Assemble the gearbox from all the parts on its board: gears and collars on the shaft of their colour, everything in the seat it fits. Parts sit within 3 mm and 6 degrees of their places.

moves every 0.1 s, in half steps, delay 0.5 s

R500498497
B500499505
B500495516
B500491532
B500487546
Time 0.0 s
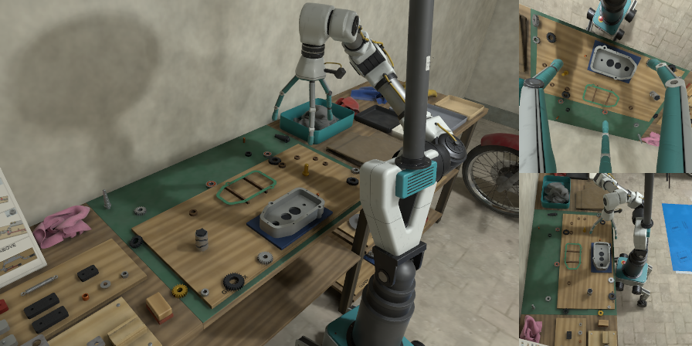C534 R540632509500600500418500443175t500404700i583548700m417548700e593602569

B501484557
B501481565
B501480569
B501481569
B501483564
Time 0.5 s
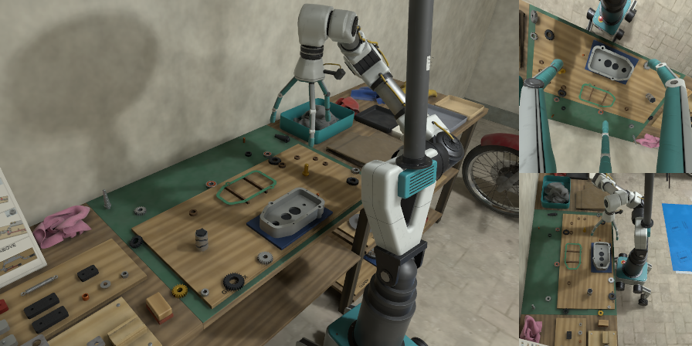C534 R539632505500600499422500438175t500404700i583548700m417548700e589602569

B501485555
B500488543
B500492528
B500496513
hold
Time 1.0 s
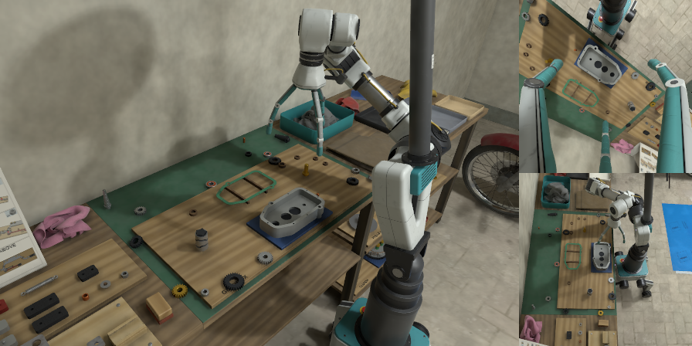C534 R537632492500600499439500420175t500404700i583548700m417548700e571602566

hold
hold
hold
hold
hold
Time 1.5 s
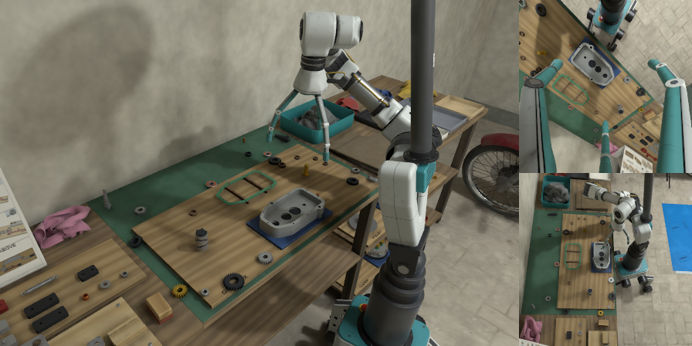C534 R538632485500600500449500414175t500404700i583548700m417548700e560602562

R499500496
R493502493497502503500
R487504490496504504500e503504511
R479508487492504506500e507502516
R472510486489506509500e511500520
R462512484486506511500e510504524
R452512483483508514500e513504527
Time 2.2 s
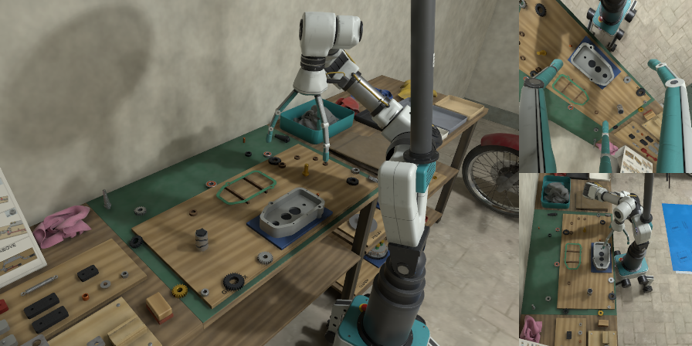C534 R537632485500600499449500414175t500404700i583548700m417548700e560602562

R445512482482508518500e516502530
R435516483479508521500e518504535
R425514485477508525500e521504538
R418510486476506527500e524504541
R411508490475504531500e526504542
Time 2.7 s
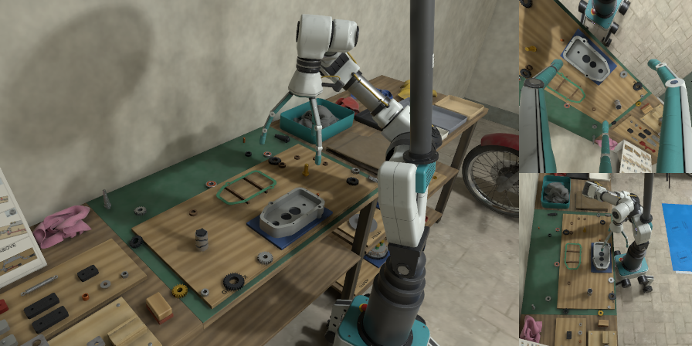C534 R532634483496600493446492416175t500404700i583548700m417548700e562602565

R404504497475502534500e528508548
R401500503475502540500e531510551
R400496507475498542500e535510552
R401490514476496547500e540510554
R407486520477492548500e543512557
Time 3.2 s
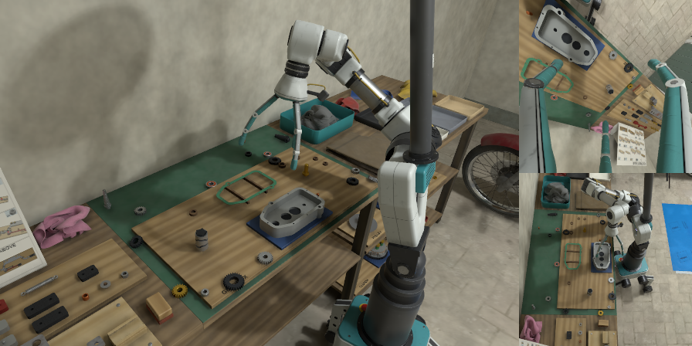C534 R519637480482596481444474421175t500404700i583548700m417548700e566602571

R414482524480488551500e545514557
R425478527482484552500e548514557
R439478530483480554500e552516558
R456476530485476555500e555518558
R477478528486472554500e558522558
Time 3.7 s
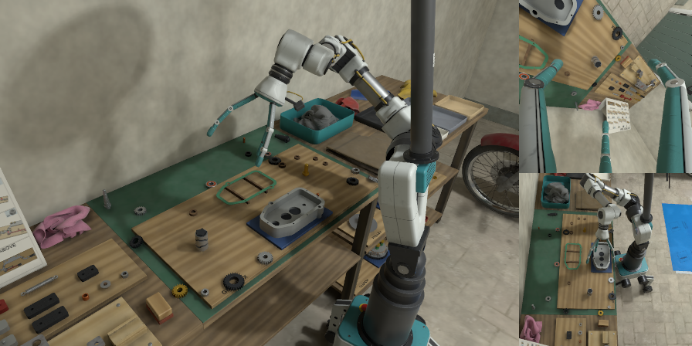C534 R494637479455581463456444430175t500404700i583548700m417548700e572603580

R494478525489466554500e558524555
R513474521492462557500e557524551
R533464510493458561500e554522545
R549454496499452566500
R559444480507446575500e531514525
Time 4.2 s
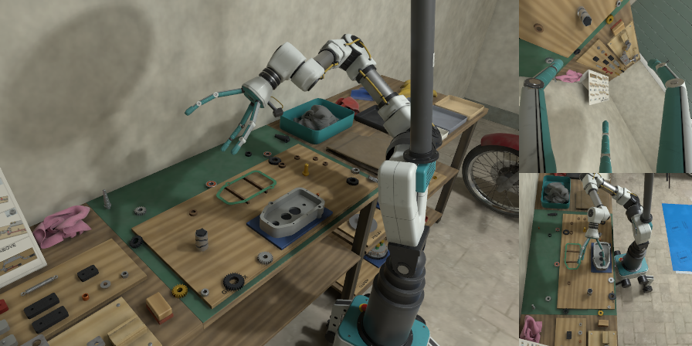C534 R478632484436558449485426435175t500404700i583548700m417548700e583605591

R569434462517440588500e514506511
R581434445528436596500e494500497
R583446433537434599500e479492484
R581468431545434599500e465486473
R576494435551434596500e456486468
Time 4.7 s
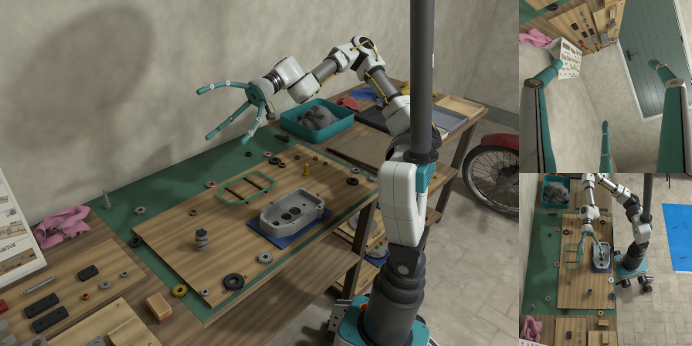C534 R480623488436523427539428443175t500404700i583548700m417548700e594609601

R571520443555436592500e452488463
R559550457558438586500e450488459
R544572476561440578500e452488458
R531586494564442572500e453488456
R518596513567444564500e455490458
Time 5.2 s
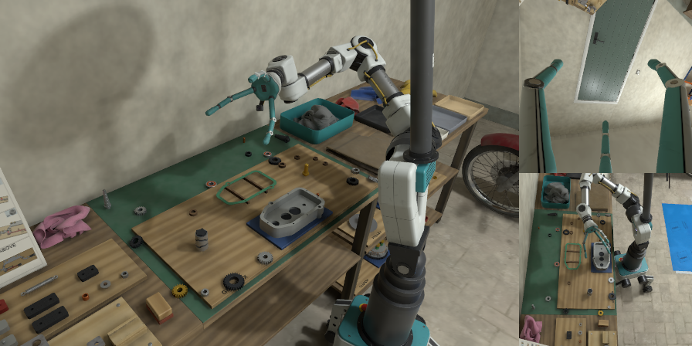C534 R497609477466507406593485465175t500404700i583548700m417548700e593608600

R504602533567448555500e458490458
R489602551567452547500e460490458
R477596562567456541500e463490458
R470584572565462534500e466490458
R465572578565466528500e469492460
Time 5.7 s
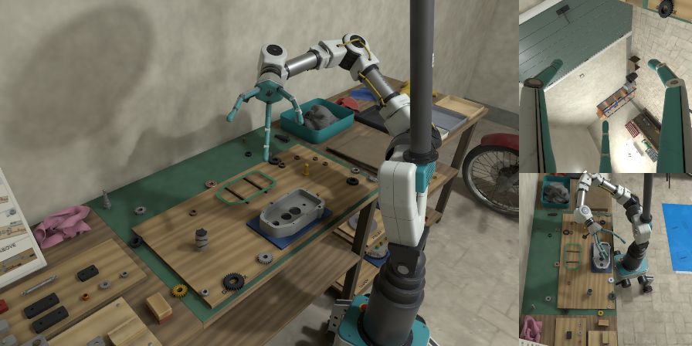C534 R511621469497537407586549516175t500404700i583548700m417548700e584604592

R462560583562472523500e470494462
R461548585558476518500e473494465
R463538582554480514500e476496468
R466526579548484511500e480494469
R470518572545486508500e483496472
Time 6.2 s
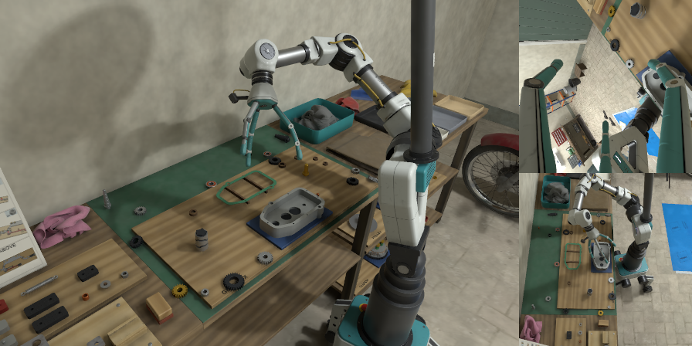C534 R510644481505576435552553567175t500404700i583548700m417548700e576602583

R472512565540490506500e484498476
R476506555534492506500e484500479
R482502547528494503500e489500483
R486500537523496503500e489502486
R489498528518498501500
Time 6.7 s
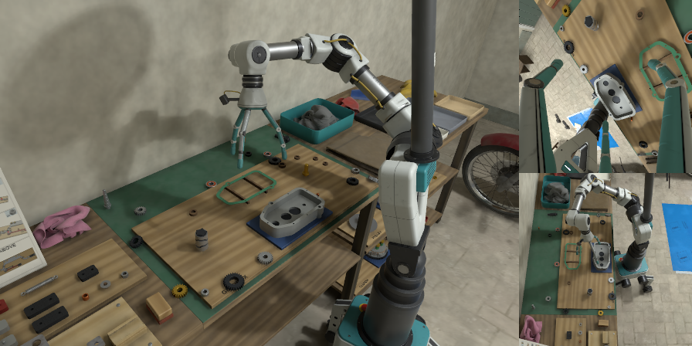C534 R502656501502596472532526591175t500404700i583548700m417548700e570601576

R494498517
R497498508
R500498503503500500500
hold
R501498496
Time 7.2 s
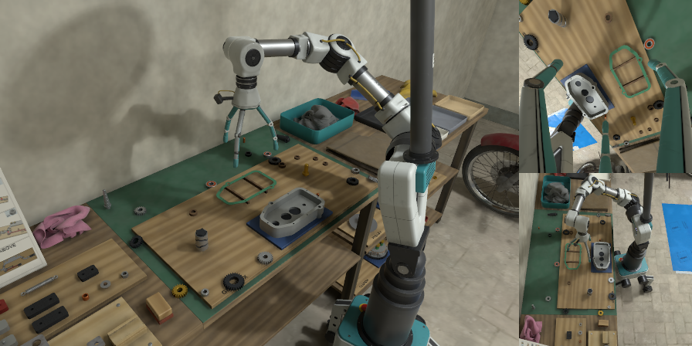C534 R497659515500600495526505597175t500404700i583548700m417548700e568600571

hold
hold
hold
hold
R503496494
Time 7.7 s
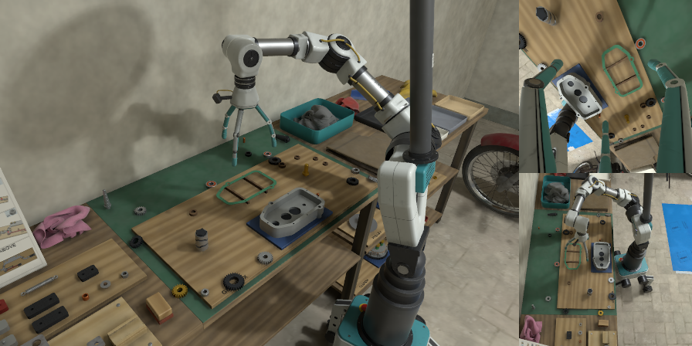C534 R496659518500600500525500597175t500404700i583548700m417548700e567599570

R501496493
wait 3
R501500499
R493508504t500501501i498499501m502499501
R483522511t500510503i488493504m512493504
R469542523t500502500i499499500m501499500
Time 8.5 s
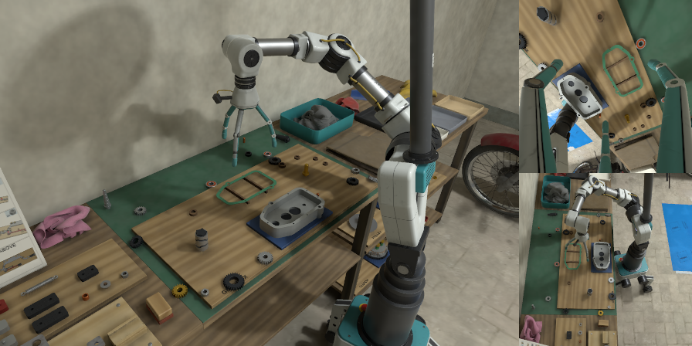C534 R496658517500600500525500597175t500404700i583548700m417548700e567599570

R458558534t500504498i498499498m502499498
R451570544t500507498i496498497m504498497
R448574547t500510499i492496499m508495499
R446574548t500512500i490494500m510494500
R443572545t500512500i489494500m511494500
R441572548t500512500i490494500m510494500
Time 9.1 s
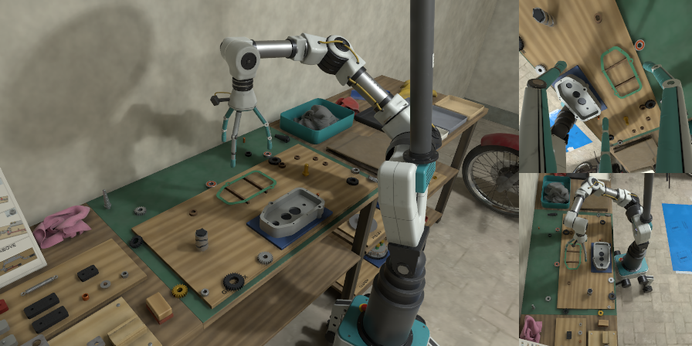C534 R493662519500600500525500597164t500410701i576544702m424544702e566601571

R438574548t500512500i490494500m510494500
R441574548t500512500i490494500m511494500
R445574544t500512500i490494500m511494500
R448572544t500512500i490494500m511494500
R451568544t500512500i489494500m511494500
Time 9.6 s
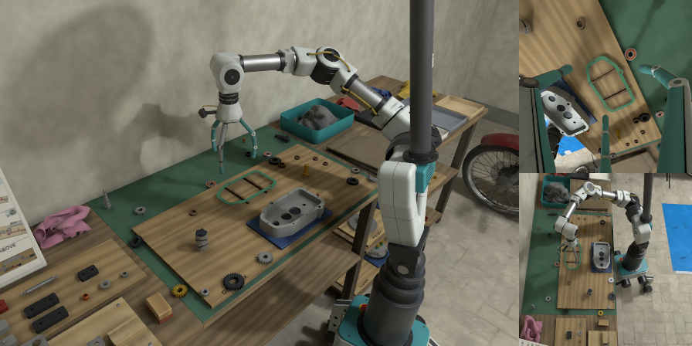C534 R482677530500600500525500597137t500425699i565538700m435537700e560612572

R459556535t500512500i490494500m510494500
R470542524t500512500i490494500m510494500
R483522511t500512500i490494500m510494500
Rt500505500i490494500m509495500
Rt500504500i496498500m504497500
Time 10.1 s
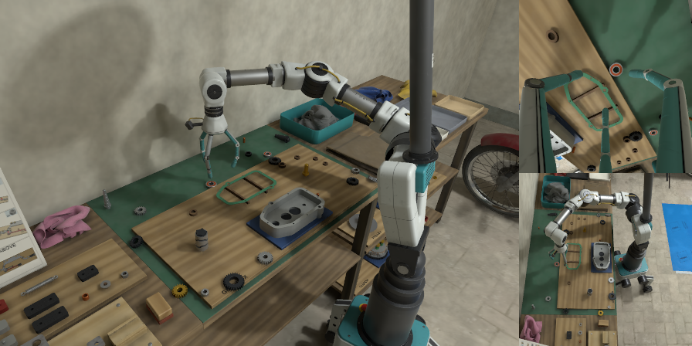C534 R469693540501600500525500597097t500446699i549528699m452528699e554623570

Rt500504499i496498499m504497499
Rt500512498i488493497m513493497
Rt500500501i499499500m501500500
R503500497t500496501
R504506499
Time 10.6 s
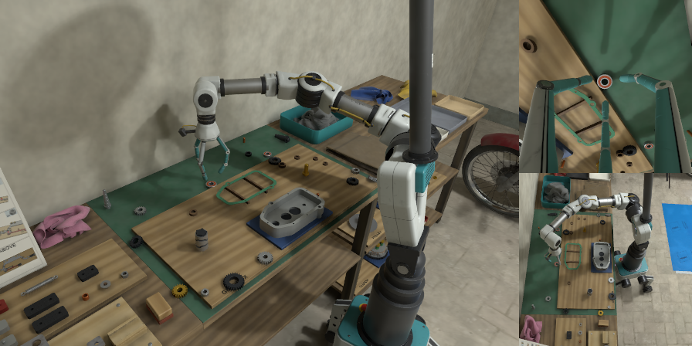C534 R463702546500600500525500597060t500464699i532518700m469518700e550630568

R506514500501502501500t500499500i501501501
R508520500t500501500
R508526500
R507530499
R507532499
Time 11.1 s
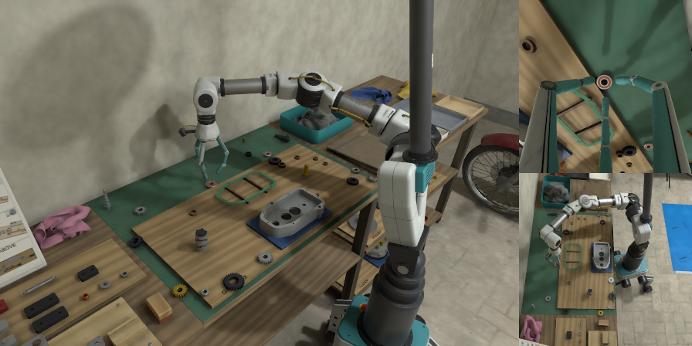C534 R463702546500600500525500597050t500468700i527515699m473515699e550630568

R506532497
R504528499e496514499
R501522499
R501512499
hold
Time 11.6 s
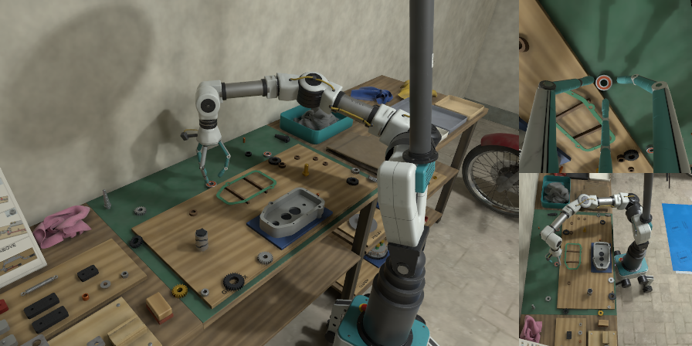C534 R464707546499600500526500596052t500468699i528516700m472516699e551631570

hold
hold
R503500497
R501504499
R500508497
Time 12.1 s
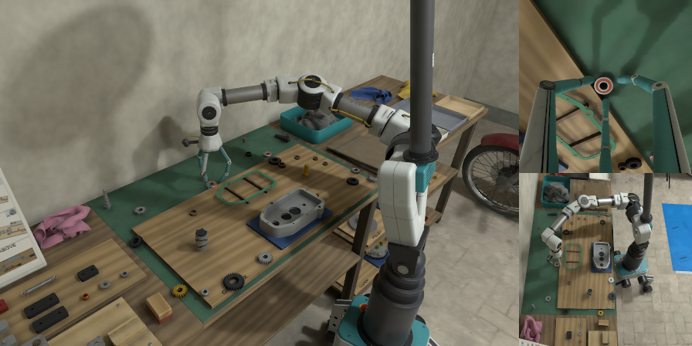C534 R465712546500600501526500596052t500468700i528516700m472516699e551633571

R500512497m499499501
R499514496
R500512497
R500512497
Rm498499501
Rm498499501
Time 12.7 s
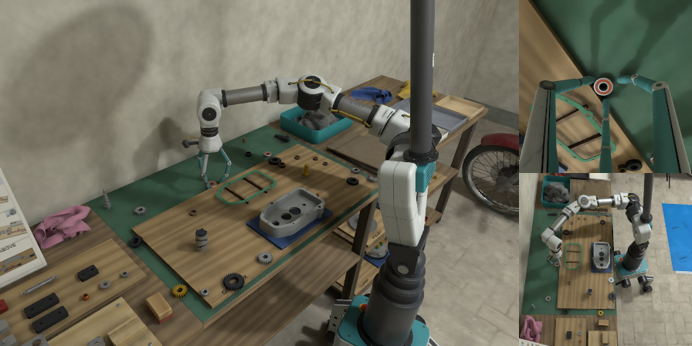C534 R465714546500600500526500597052t500468699i528516700m473517699e551634571

R501512496i501500500m497499501
hold
hold
R501508496i500499500m499499501
R501504496m499498501
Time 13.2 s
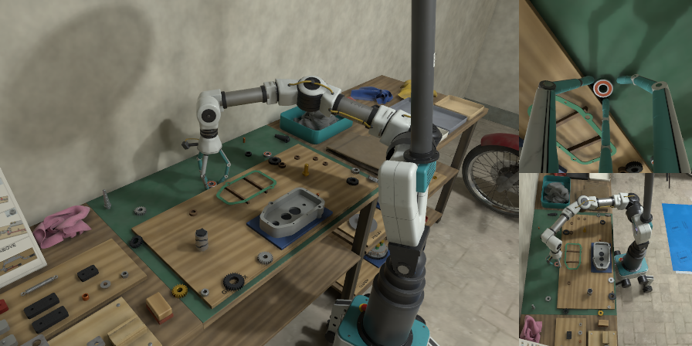C534 R464715546499600501526500596052t500468699i528516700m473517699e551635570

R501500496t500501500
R503496494
hold
hold
R501496496500500500500m498497500
Rm497497500
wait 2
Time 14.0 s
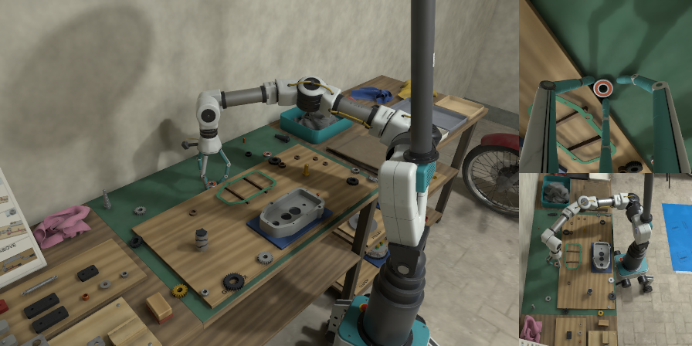C534 R464715546500600501526499596051t500468699i528516699m473517700e550635570

Rt500505500i496498500m504496500
hold
Rt500505500i496498500m505497500
Rt500505500i496498500m505498500
Rt500501500i496498500m505497500
Rt500499500i496498500m500499499
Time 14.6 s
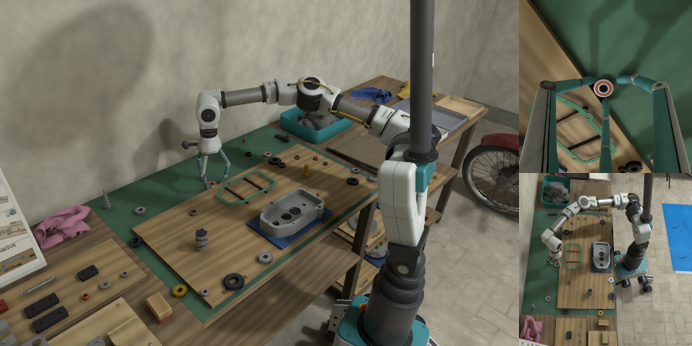C534 R464714546500600500526500597050t500469699i528516699m473516700e551635570

Ri496498500
Rt500507499i495497499m508496498
Rt500515496i488493496m518490495
Rt500517495i484491494m521488493
Ri483490493
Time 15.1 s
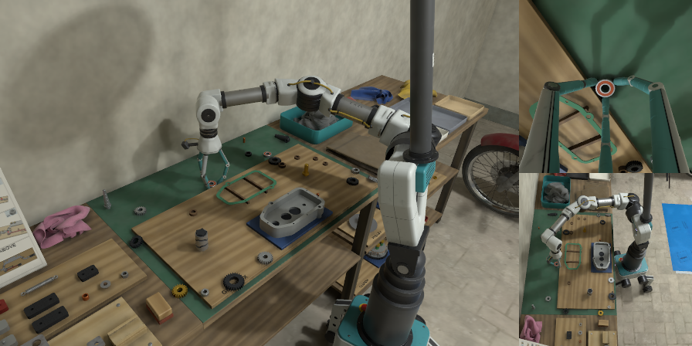C534 R464714546500600500526500597037t500475700i522512699m478513700e551635570

Rt500514496m519486493
R501496499
R501484499i483491494
R504468499
R508446497
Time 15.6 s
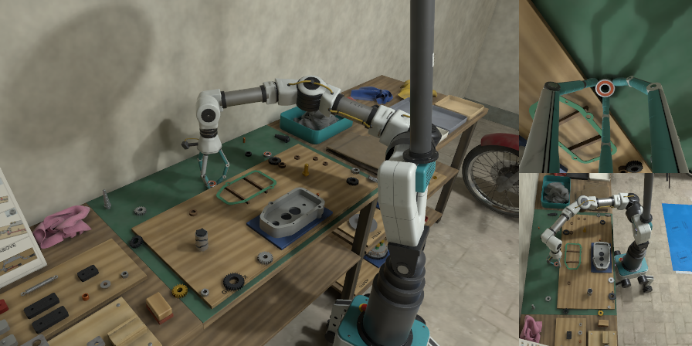C534 R464714546500600500526500597034t500476699i520511699m480513699e551635570

R516430493
R528428483t500516495i481489493m522485492
R544436470500502500500t500518495i478488492m524483491
R562448457500504500500t500520493i476486490m526481489
R573456449
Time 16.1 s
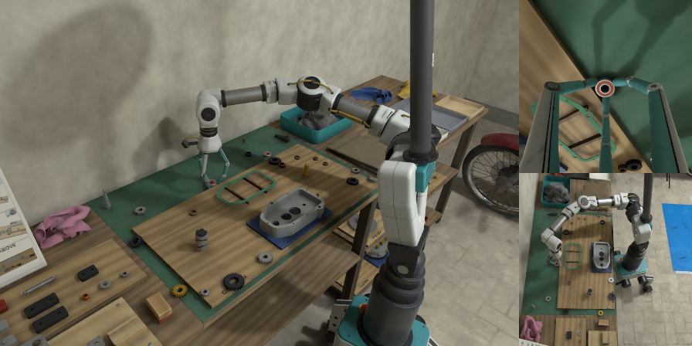C534 R464713546500600500526500597034t500476699i519511699m480513699e551634570

R579462446499504499500e534458528
R582464446500506497500t500520494
R585464446500506497500
R589462445499506499500
R592468442
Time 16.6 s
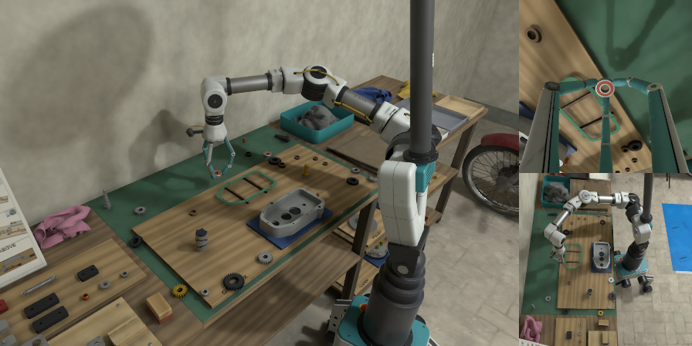C534 R470701543499600501527500596033t500476699i519511699m480513699e555625574

R595478442499506499500
R592486442500506497500
R590492446500508497500e524476510
R588496446
R586498448499508499500
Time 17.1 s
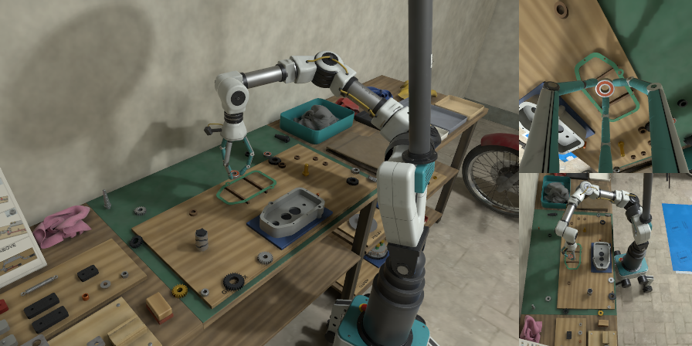C534 R488692531499600501531500595033t500477698i519511698m480512699e564615580

R589500448499508499500
R588498449500508500500
R592498450500508500500e518478501
R590500452e518476499
R585504455499506499500
